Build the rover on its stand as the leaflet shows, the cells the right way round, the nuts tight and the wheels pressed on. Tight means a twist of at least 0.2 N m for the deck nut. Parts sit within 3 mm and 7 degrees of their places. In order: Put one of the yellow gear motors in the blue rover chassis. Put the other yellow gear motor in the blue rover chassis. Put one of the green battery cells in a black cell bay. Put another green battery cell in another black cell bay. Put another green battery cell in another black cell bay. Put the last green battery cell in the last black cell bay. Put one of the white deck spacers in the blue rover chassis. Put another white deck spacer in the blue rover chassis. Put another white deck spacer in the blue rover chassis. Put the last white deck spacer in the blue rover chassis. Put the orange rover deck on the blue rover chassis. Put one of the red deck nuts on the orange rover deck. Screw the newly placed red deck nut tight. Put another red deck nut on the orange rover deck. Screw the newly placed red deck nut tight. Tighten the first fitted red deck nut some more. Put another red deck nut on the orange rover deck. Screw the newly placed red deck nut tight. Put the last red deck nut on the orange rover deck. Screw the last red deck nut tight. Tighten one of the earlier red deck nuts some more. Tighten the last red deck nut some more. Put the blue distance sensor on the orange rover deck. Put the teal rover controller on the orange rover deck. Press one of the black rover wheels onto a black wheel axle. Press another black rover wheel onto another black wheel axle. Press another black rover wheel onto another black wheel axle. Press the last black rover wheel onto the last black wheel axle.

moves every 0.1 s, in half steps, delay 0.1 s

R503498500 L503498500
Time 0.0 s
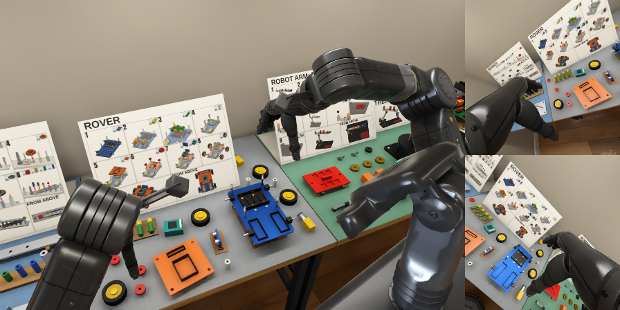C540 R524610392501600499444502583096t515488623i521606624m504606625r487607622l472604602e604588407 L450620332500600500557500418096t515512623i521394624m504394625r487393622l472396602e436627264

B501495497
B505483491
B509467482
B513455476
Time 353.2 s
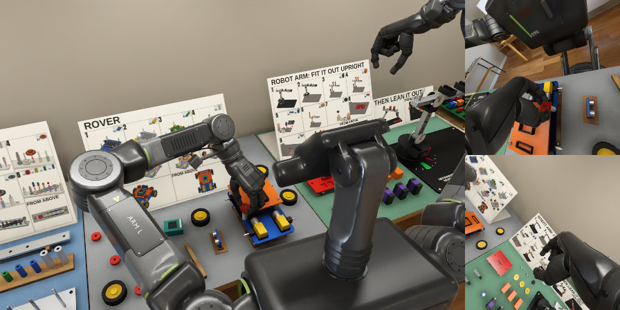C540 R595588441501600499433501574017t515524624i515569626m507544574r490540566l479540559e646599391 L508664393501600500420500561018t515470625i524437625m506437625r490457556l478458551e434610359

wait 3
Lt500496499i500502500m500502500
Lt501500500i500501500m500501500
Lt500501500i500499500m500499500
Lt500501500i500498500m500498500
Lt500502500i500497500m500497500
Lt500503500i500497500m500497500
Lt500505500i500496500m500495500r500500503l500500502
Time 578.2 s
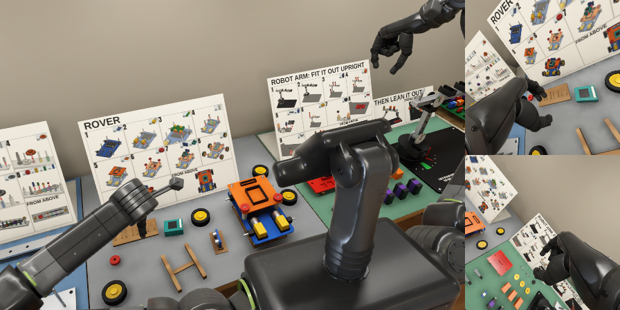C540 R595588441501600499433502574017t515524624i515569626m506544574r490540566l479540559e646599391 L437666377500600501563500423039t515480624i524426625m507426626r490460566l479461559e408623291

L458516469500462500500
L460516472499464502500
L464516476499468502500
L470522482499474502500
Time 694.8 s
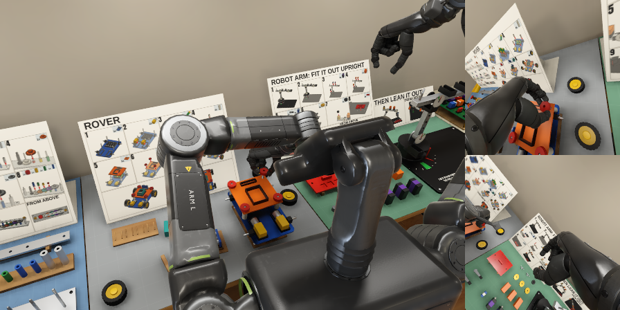C540 R595587441501600499433501574017t515524624i515569626m506544574r490540566l479540559e646598390 L521660424499600501584501446018t514470624i524438625m506438625r490457556l478458551e473601376

hold
L498496499
hold
hold
hold
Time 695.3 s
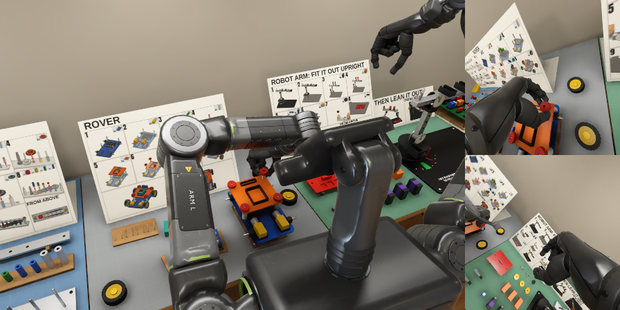C540 R595588441501600499433502574017t515524624i515569626m506544574r490540566l479540559e646598390 L521660424499600500584501446018t514470624i524438625m506438625r490457556l478458551e473601377

hold
L497498497
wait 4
L497498497
L496498499
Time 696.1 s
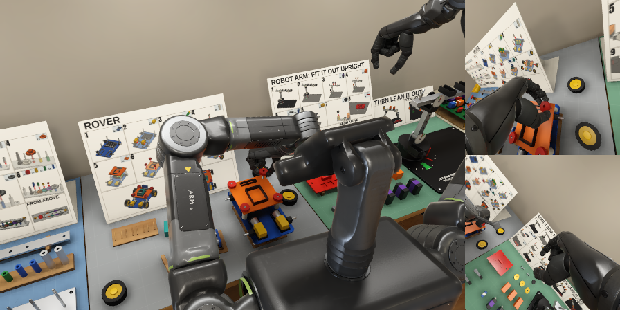C540 R595588441501600499433502574017t515524624i515569626m506544574r490540566l479540559e646598390 L521660424499600500584501446018t514470624i524438625m506438625r490457556l478458551e472601377

L496500499
L498500499
L498502499
hold
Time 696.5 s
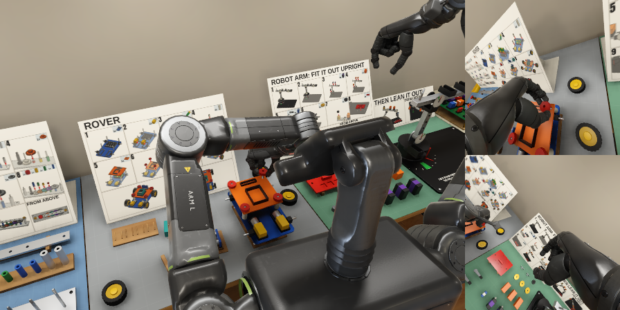C540 R595588441501600499433502574017t515524624i515569626m506544574r490540566l479540559e646598390 L521660424499600500584501446018t514470624i524438625m506438625r490457556l478458551e472601377

L496502499
hold
L499500497
hold
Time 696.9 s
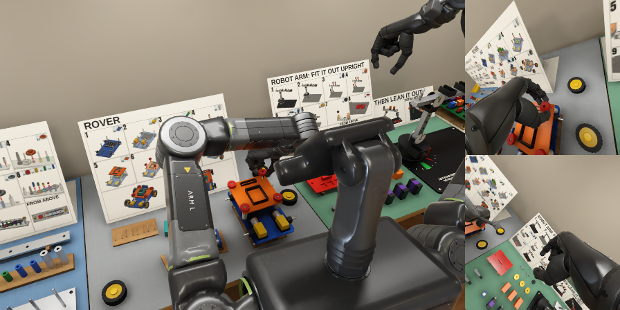C540 R595588441501600499433502574017t515524624i515569626m506544574r490540566l479540559e646598390 L520661425499600500584501446018t514470624i524438625m506438625r490457556l478458551e472602377

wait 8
L501500498
hold
L499502497
L496502499
